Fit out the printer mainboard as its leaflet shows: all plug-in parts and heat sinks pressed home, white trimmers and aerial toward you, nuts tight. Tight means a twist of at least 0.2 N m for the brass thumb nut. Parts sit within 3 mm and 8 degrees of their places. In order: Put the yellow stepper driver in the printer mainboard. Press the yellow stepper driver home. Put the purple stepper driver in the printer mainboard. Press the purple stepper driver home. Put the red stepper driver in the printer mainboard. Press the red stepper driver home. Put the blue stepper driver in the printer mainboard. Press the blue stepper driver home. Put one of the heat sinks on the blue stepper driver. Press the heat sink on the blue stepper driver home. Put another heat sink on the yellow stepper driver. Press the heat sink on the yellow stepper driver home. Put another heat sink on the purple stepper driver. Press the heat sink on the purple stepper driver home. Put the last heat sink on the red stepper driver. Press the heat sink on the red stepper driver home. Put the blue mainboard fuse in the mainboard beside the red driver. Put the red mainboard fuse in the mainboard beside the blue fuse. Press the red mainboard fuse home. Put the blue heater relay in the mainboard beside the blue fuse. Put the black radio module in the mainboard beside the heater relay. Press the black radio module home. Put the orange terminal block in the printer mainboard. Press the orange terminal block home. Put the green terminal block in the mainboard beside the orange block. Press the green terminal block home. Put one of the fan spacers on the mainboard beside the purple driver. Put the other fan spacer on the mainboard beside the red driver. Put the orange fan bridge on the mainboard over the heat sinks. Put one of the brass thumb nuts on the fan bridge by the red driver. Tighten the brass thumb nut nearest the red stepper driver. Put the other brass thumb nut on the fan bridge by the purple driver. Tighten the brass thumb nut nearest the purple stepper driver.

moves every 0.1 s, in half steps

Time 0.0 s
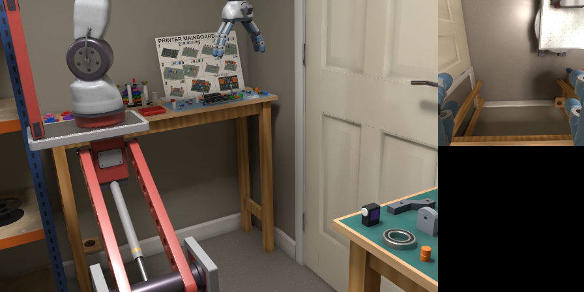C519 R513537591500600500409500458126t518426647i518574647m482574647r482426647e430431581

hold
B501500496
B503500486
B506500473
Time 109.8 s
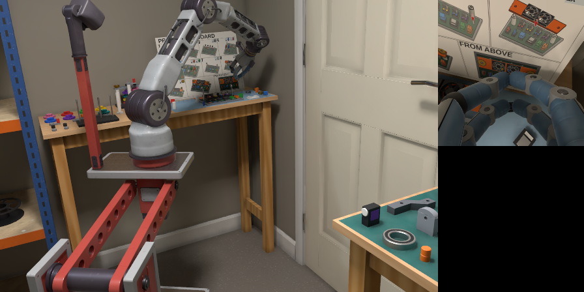C519 R515582764458570558578494563000t518492646i518505646m482508646r482490646e480502666

R422498430
R421502431
R420500429500500500500
R421500428
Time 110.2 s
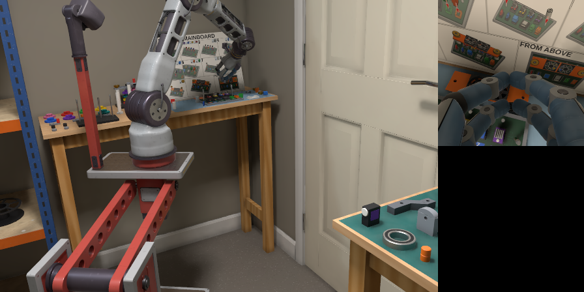C519 R498581749458569559578494563000t518492646i518505646m482508646r482490646e468490654

R420500429
R420500429
R420500429
R422500430
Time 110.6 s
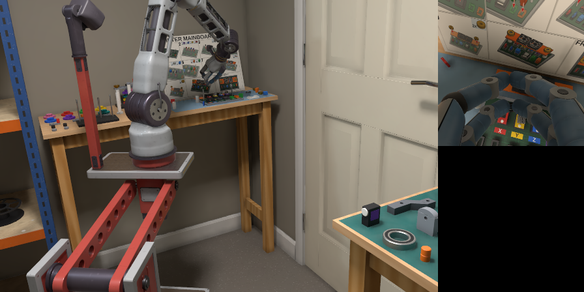C519 R481581733458569559578494563000t518492646i518505646m482508646r482490646e455482641

R422502430497500499500
R423508432
R427520437496500500500
R449548454
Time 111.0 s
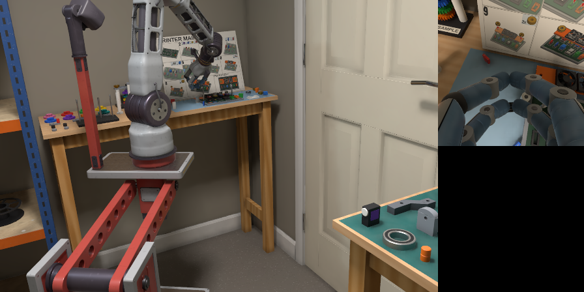C519 R464583719459570558578494562000t518492646i518505646m482508646r482490646e442478628

R474572476497500499500
R490568492
R496546498
R500522500
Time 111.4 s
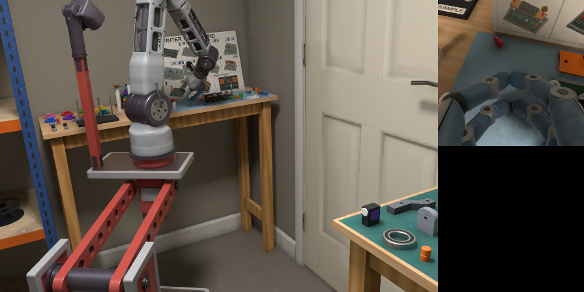C519 R461596715459571558578495562000t518492646i518505646m482508646r482490646e447479633

R500508500
hold
hold
R500502500
R500506500
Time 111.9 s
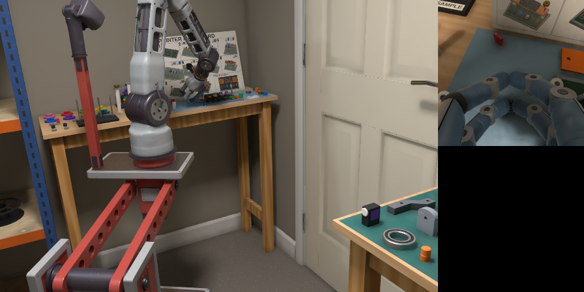C519 R461598715459571557578495562000t518492646i518505646m482508646r482490646e447480634

R500506500
R500504500
R499504498
R498504497
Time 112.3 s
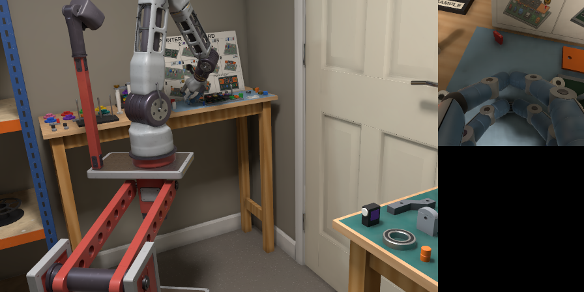C519 R460598715459571557578495562000t518492646i518505646m482509646r482490646e448480635

hold
hold
hold
hold
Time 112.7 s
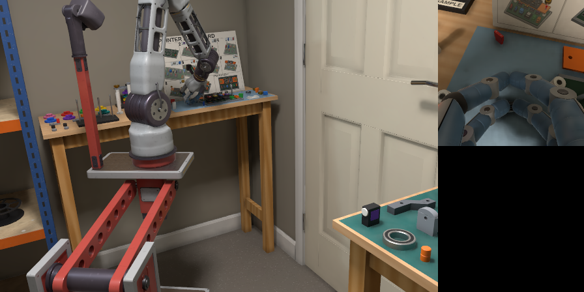C519 R460598715459571558578495562000t518492646i518505646m482509646r482491646e448480635

Rt500501500i500498499m500496499r500502499
Rt500496500i500504500m500502500r500498500
Rt500491500i500511500m500507500r500493500
Rt500490501i500512501m500509501r500491501
